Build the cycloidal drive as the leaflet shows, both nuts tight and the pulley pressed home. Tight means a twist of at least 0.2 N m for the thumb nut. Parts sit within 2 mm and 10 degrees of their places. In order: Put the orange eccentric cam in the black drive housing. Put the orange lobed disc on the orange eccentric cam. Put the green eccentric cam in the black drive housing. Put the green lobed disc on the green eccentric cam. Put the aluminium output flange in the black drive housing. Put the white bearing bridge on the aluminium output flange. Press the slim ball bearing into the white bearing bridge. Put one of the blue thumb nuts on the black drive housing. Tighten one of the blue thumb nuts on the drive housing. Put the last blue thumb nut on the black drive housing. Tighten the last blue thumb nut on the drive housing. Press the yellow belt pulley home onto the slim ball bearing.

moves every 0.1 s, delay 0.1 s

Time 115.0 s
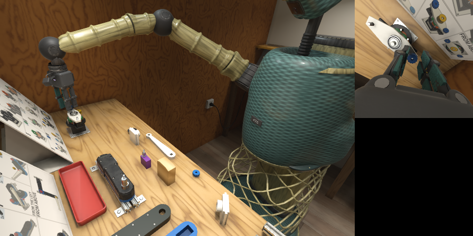C530 R385593436501600500410501543031e485512498

R506500495
R511499510
R513499520
R515498525e508490531
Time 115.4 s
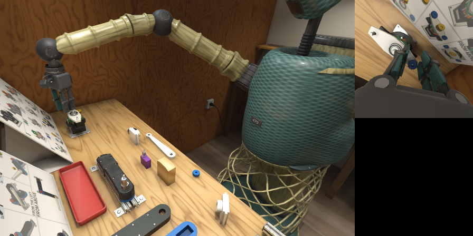C530 R386593434500600501410500543030e485511497

R513498523
R505498518
R498498507
R491500492
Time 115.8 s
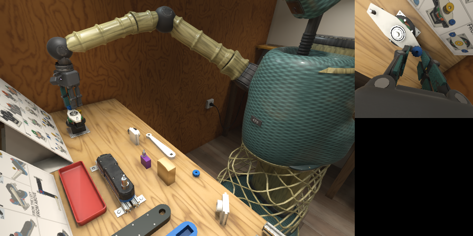C530 R389593442499600500409499542029e487508507

R488502479
R486501473
R488501474
R496501481
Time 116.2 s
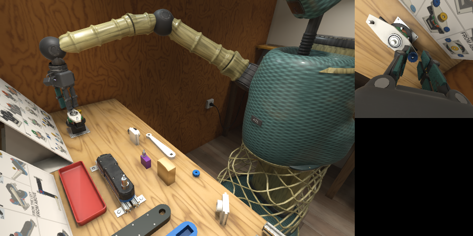C530 R386593437502600501409501542031e485512498

R505501494
R511499509
R512498516
R510498512
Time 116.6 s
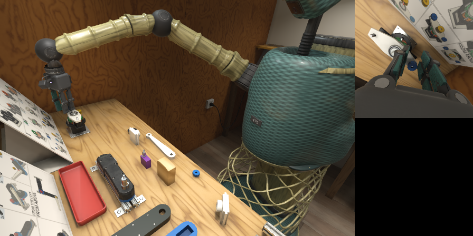C530 R385593433500600500409500542031e485511497

hold
hold
R502499502
R501499504
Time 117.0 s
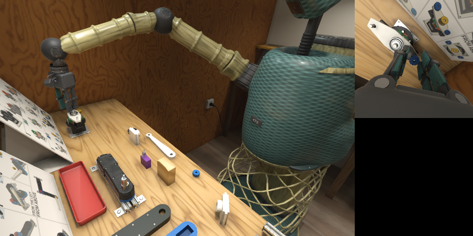C530 R387593436499600500409499542031e486509500

R500499503
hold
R500500500
hold
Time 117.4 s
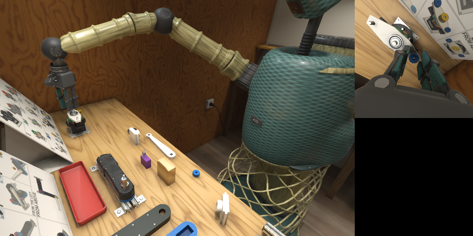C530 R387593437500600500410500543029e486510501

R501499500500500500471
hold
hold
hold
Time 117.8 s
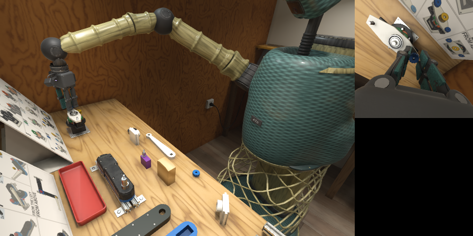C530 R387593438500600500410500543023e486510501

R501499500500501500500
R501499500500507500500e500501501
R501499500500515500500
R501499500500519500500
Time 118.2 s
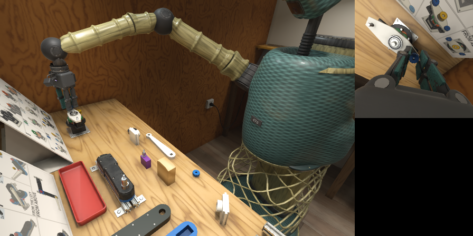C530 R387593438500600500413500549022e486510501

R501499499500519500500
R501499499500512500500
hold
hold
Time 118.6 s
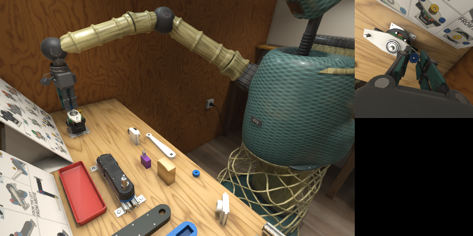C530 R387593438500600500424500565022e486509499

R501499499500502500510
hold
hold
R500499500
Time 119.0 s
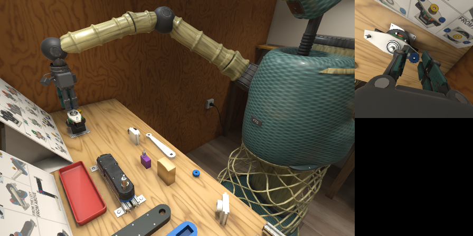C530 R387593437500600500425500566033e486509499

hold
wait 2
R500493500
R502486498500500501500
R509476491499500504500
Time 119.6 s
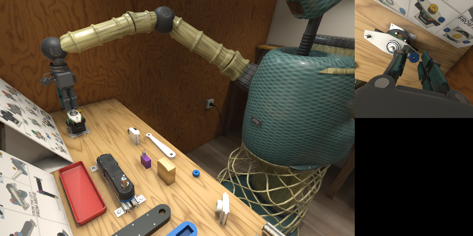C530 R387592438500600500425500566033e487508499

R517469484497499508500e517473512
R526466478496499512500e525465518
R533467476495499514500e531460520
R538472473494499515500e534459519
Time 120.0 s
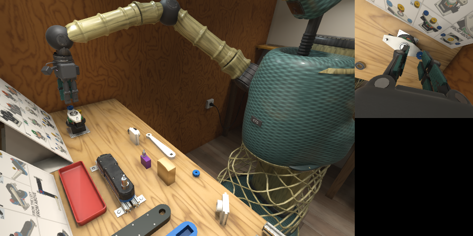C530 R393580432489599496425494566033e494497504

R541476472493499515503
R544482473493499514503
R546486473494499511500
R547490474496499506500e528474500
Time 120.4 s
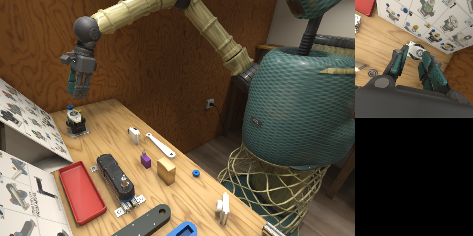C530 R411570420467594487427483566036e509480509

R547493474497498502500
R548497475
R549499475499499499500
R550501474499499498500e517485490
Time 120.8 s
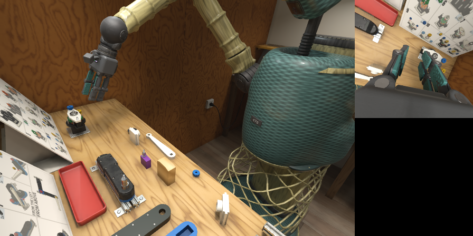C530 R431567409461591482426482565036e521469507

R549504476499499498500
R548507478499498498500
R549508476499498498503
R549509476499499498500e516489484
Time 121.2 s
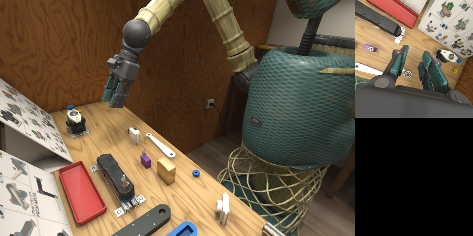C530 R453569399463591480425484564036e530462501

R548512477499499498500
R547514478499498498500
R548516478499498498500
R548518478499499498500
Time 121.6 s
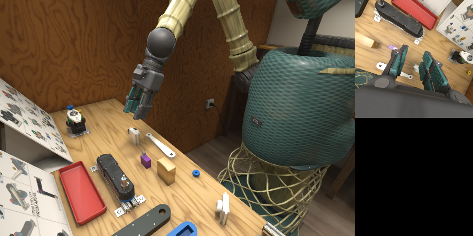C530 R474574389465591478424486563039e538456492

R547519478499499498500e516493472
R546521478500499496500
R545524479502498494500
R544527480506498490500
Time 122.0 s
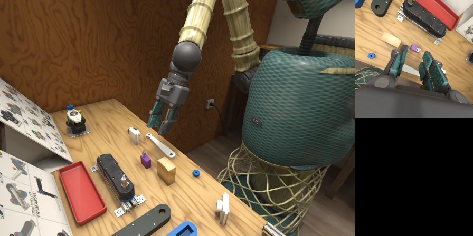C530 R494582379468592477423489562039e545453479

R543528481509499487500
R540531482510499485500e464524475
R537532482510499485500e463528472
R530530485509499488500e469526471
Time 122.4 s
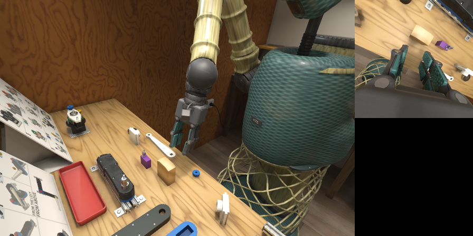C530 R513594371484598488420495560039e538459467

R524527488508499491500e477523473
R515520492505500494500e485517481
R507514496502500496500e491511489
R503507499e495505496
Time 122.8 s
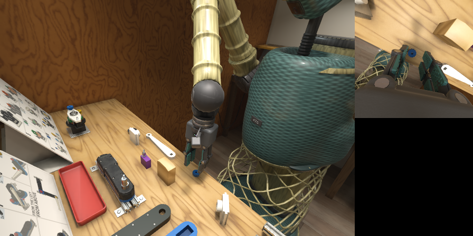C530 R523606366498600500419498559039e528468455

hold
hold
hold
hold
R500503500
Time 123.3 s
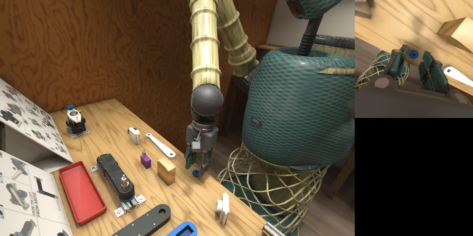C530 R524608366500600500419500559039e527469454

R499507500
R499511500
R500513500
R500511500
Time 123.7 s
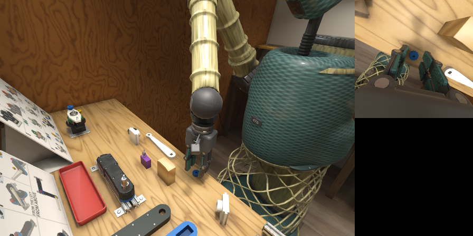C530 R524611366500600500419500559039e527470453

R500507500
R500504500
hold
hold
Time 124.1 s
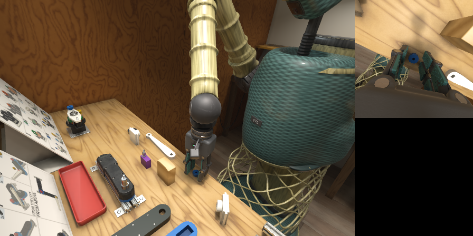C530 R524614366500600500419500559039e526471450

R501500499500500500461
hold
R500500500
hold
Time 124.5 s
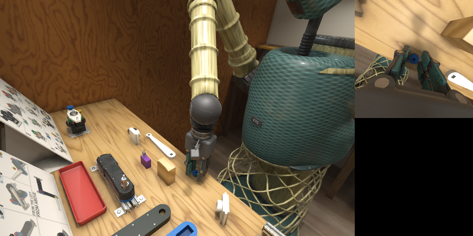C530 R524614366500600500419500559023e526472450

hold
hold
R500493500
R500485500
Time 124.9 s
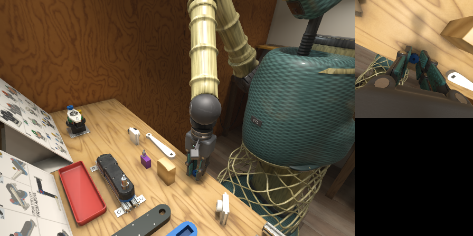C530 R524614366500600500419500559022e526472450

R496473502497500503500
R489464505494499506500e514480529
R478460510491498509500e517477538
R467463515490498511500e522476540
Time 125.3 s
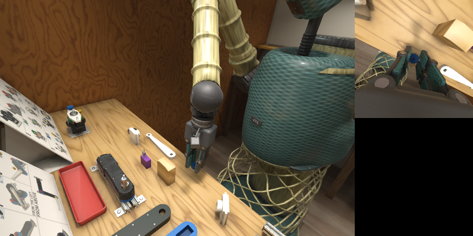C530 R522604367495600495419499558022e530466458

R460469518489498513500e524478537
R456475520490498514500e524481531
R453480521492498512500e516487525
R451485521495498510500e505495523
